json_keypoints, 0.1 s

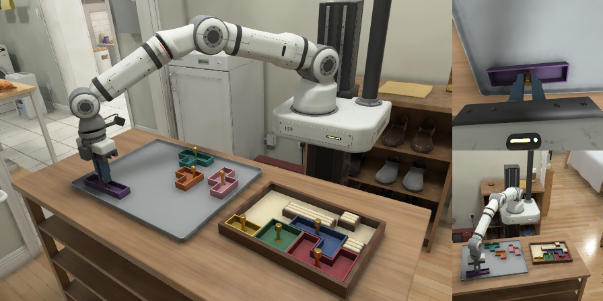R 689 -369 904, 0 0 -100, -3 100 0, 13. Base. Camera 1131 409 1378, -71 -54 -45, -58 81 -6
{"arm": {"points": [689.3, -368.9, 1024.3, 689.6, -385.2, 904.3, 688.7, -352.6, 904.3]}, "base": [0.0, 0.0, 0.000]}

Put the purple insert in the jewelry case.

{"arm": {"points": [689.2, -369.4, 1026.6, 689.5, -382.6, 906.6, 688.8, -356.3, 906.6]}}
